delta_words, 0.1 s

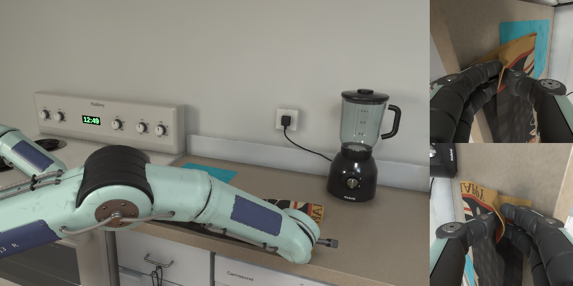R 242 538 783, 31 57 76, -21 82 -53, 0, tips 0 -9 178, 15 7 180, -15 5 178. L -234 538 961, 37 56 74, 25 -83 50, 0, tips 0 8 178, 15 -7 179, -15 -7 179. Camera 569, 0 32 95, 100 -1 0

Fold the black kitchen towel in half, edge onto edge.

R left 2 up 2 away 1 tipaway 0t500511494i500491495m500495497 L left 2 up 1 tipaway 0t500490495i500508496m500508496
